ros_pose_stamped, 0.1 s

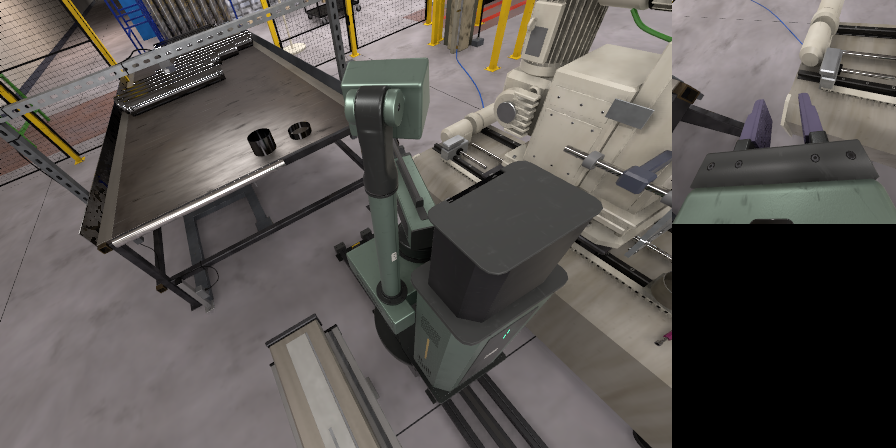R 576 -319 788, 39 -82 -43, -90 -43 0, 36. Base. Camera -370 354 1525, 64 -16 -75, -45 -87 -19
pose: {position: {x: 0.5759, y: -0.3195, z: 0.7876}, orientation: {x: 0.713, y: -0.452, z: 0.452, w: 0.286}}
gripper: {position: 0.0356}
base: {forward: 0.0000, left: 0.0000, turn_left: 0.000}

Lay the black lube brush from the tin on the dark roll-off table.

pose: {position: {x: 0.5260, y: -0.3439, z: 0.7876}, orientation: {x: 0.684, y: -0.495, z: 0.434, w: 0.314}}
